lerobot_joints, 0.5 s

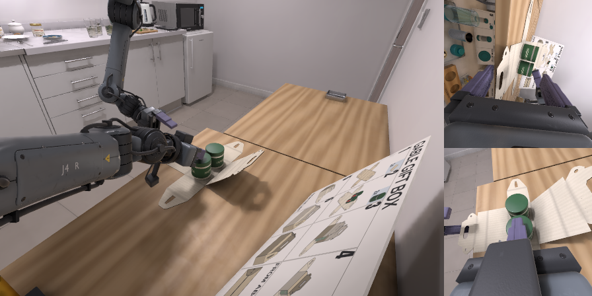R joints -6 33 -77 101 27 -15 13, 232 18 80, 58 60 -56, 72 -69 0, 0. L joints -6 42 -101 69 68 27 -43, 143 187 37, 70 -67 -25, 19 -17 97, 94. Torso joints 677. Base. Camera 192 -498 451, 16 81 -56, 99 -16 6
{"right_j1.pos": -6.5, "right_j2.pos": 33.3, "right_j3.pos": -76.6, "right_j4.pos": 101.2, "right_j5.pos": 27.0, "right_j6.pos": -14.9, "right_j7.pos": 13.3, "right_grip.pos": 0, "left_j1.pos": -5.6, "left_j2.pos": 41.7, "left_j3.pos": -101.0, "left_j4.pos": 69.1, "left_j5.pos": 68.1, "left_j6.pos": 26.9, "left_j7.pos": -42.6, "left_grip.pos": 100, "t1.pos": 677.0, "forward.pos": 0.0, "left.pos": 0.0, "turn_left.pos": 0.0}

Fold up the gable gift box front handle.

{"right_j1.pos": -6.5, "right_j2.pos": 33.2, "right_j3.pos": -76.6, "right_j4.pos": 100.8, "right_j5.pos": 26.8, "right_j6.pos": -15.4, "right_j7.pos": 13.4, "right_grip.pos": 0, "left_j1.pos": -4.2, "left_j2.pos": 41.3, "left_j3.pos": -101.2, "left_j4.pos": 70.4, "left_j5.pos": 66.4, "left_j6.pos": 25.6, "left_j7.pos": -43.9, "left_grip.pos": 100, "t1.pos": 676.6, "forward.pos": -0.1, "left.pos": -0.2, "turn_left.pos": 0.0}
